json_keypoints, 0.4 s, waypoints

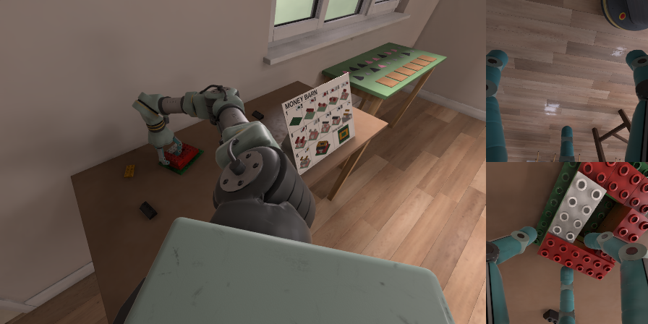R 465 -583 809, 0 -3 -100, -95 30 -1, 59, tips 0 -49 147, 28 16 147, -28 16 146. L 51 607 1086, 0 0 -100, 0 -100 0, 142, tips 0 82 147, 71 -41 147, -71 -41 147. Base. Head -78 47. Camera 41 -78 1403, 14 -66 -73, -98 -21 0
{"right": {"points": [465.1, -578.9, 928.9, 503.1, -594.8, 809.4, 427.3, -570.9, 808.5], "thumb": [0.0, -48.8, 146.8], "index": [27.8, 16.3, 147.1], "middle": [-27.9, 15.8, 146.4]}, "left": {"points": [51.2, 606.7, 1205.6, 50.8, 525.7, 1085.6, 51.1, 687.8, 1085.5], "thumb": [0.0, 82.0, 146.6], "index": [71.1, -41.0, 146.5], "middle": [-71.1, -41.0, 146.5]}, "base": [0.0, 0.0, 0.000], "head": [-1.357, 0.824]}

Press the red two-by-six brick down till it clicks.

{"right": {"points": [461.1, -581.0, 947.5, 499.3, -594.1, 827.8, 423.9, -570.3, 827.3], "thumb": [0.0, -49.2, 146.6], "index": [28.1, 16.3, 147.0], "middle": [-27.9, 15.6, 146.2]}, "base": [0.1, 0.0, 0.000]}
